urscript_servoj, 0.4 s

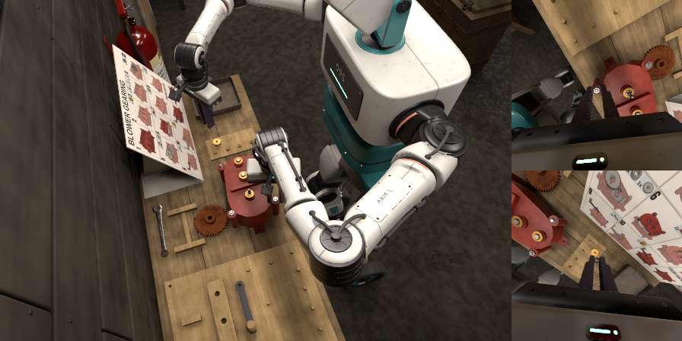R joints 87 44 -87 101 -92 91 -156, 465 -200 949, 0 0 -100, 55 -84 0, 12. L joints 98 32 -106 123 89 -77 162, 341 99 916, 0 0 -100, 95 -30 0, 21. Torso joints 387. Base. Camera 459 559 1824, -8 -52 -85, -96 27 -7
servoj([1.5256, 0.7653, -1.5253, 1.7714, -1.6025, 1.5926, -2.7146]) # right
rq_move(231) # right
servoj([1.7055, 0.5628, -1.8445, 2.1445, 1.5602, -1.3430, 2.8331]) # left
rq_move(214) # left
set_torso([0.387])
set_base([0.000, 0.000, 0.0000])

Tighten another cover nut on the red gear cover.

rq_move(255) # right
servoj([1.7048, 0.5601, -1.8436, 2.1431, 1.5605, -1.3439, 2.8382]) # left
rq_move(255) # left
set_base([0.000, 0.000, 0.0001])
